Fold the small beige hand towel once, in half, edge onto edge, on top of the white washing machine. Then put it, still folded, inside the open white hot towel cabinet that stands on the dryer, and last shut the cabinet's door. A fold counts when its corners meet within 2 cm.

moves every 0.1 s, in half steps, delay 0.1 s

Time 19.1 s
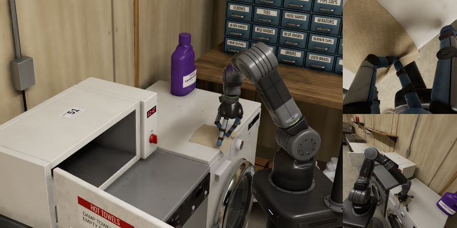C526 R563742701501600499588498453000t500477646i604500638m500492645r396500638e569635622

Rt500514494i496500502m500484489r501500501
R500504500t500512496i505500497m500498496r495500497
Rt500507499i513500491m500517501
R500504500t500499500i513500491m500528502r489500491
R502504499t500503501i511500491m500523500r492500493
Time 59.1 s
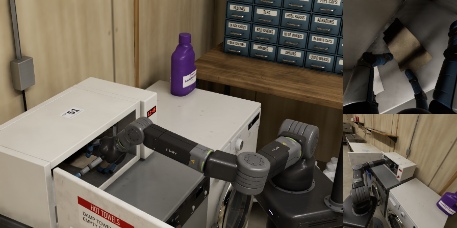C526 R437729621436569534561572467044t500468647i615500629m501528646r385500629e560699562

R478506489
R483506490m498507502
R485506492
Rm498507502
Rm497508502
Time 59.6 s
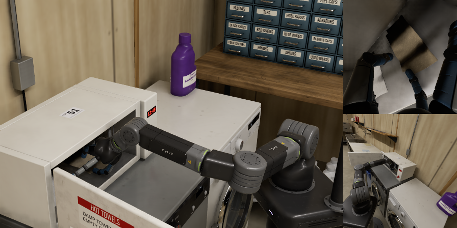C526 R434728619436569534561572468045t500468647i615500629m502529646r385500629e558699564

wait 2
R499492511502500508500m496508501
R500484521506500513500m496509501
R499484535508500514500
R500492539508500512500m500501500
R502502537m502495499
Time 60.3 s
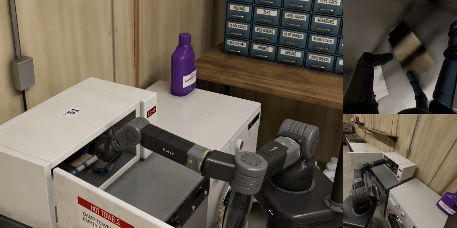C526 R434726622433565536557576469052t500468647i615500629m498537648r385500629e559700564

R504510524
R501512512500500500500
R503510503498500499500m501498500
R510508493496500495500
R522504483496500493500
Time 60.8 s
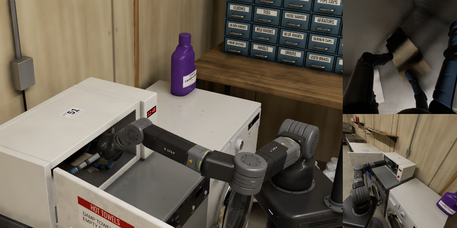C526 R434727627431562537555578471046t500468647i615500629m499530646r385500629e559700564

R536502473495500491500
R543500469495500489500m500504501
R549500466494500487500m500505501
R547500466494500487500e530492479
R543500469495500489500
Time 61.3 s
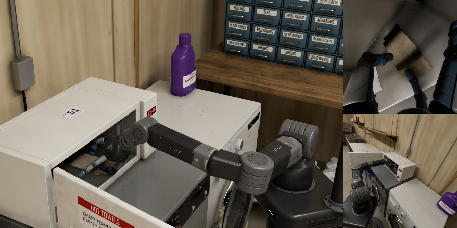C526 R442728622435568534560573468045t500468647i615500629m500530646r385500629e564697560

R536500473495500491500m500503501
R527492484497500497500
R522482490t500501500m500501500
R537482490499500496500t500505499i499500502m500494498
R553492483495500491500t500501500i500500501m500498499
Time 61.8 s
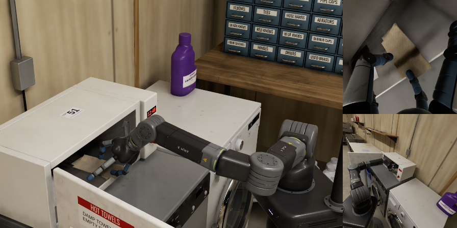C526 R450727617439572532564569466048t500469647i615500629m500533647r385500629e569696557

R559514482494500487500t500504499i498500502m500493498r501500501
R547532481492500486500t500499500i499500500m500500501r500500499
R526546489i501500499
R504548499m500502501e496520499
R478538510r498500498
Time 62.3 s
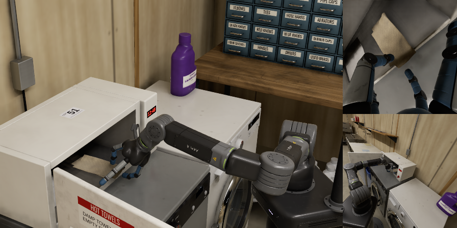C526 R460730613445578529569562463042t500471646i613500630m500529647r388500631e575693554

R460520521t500502500m500497500
R466500518499500496500t500504500m500495500
R482490509496500493500t500504500m500495500
R494482502495500491500t500504500m500494500
R497480503495500491500t500504500m500495500
